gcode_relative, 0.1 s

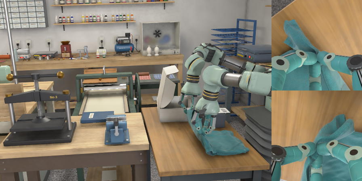R 512 -93 122, 14 9 -99, -96 26 -11, 1, tips 0 -9 143, 7 4 142, -7 4 143. L 511 146 122, 13 -8 -99, 99 -3 14, 0, tips 0 9 144, 6 -4 143, -4 -6 142. Base. Camera 848 1256 622, -6 -96 -27, -100 7 -3

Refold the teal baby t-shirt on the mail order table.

T1 G91 G1 X12.4 Y-0.5 Z-9.6 A0.0 B0.0 C0.0 S12.3
T2 G91 G1 X11.4 Y-0.2 Z-9.0 A0.2 B0.3 C0.0 S15.0
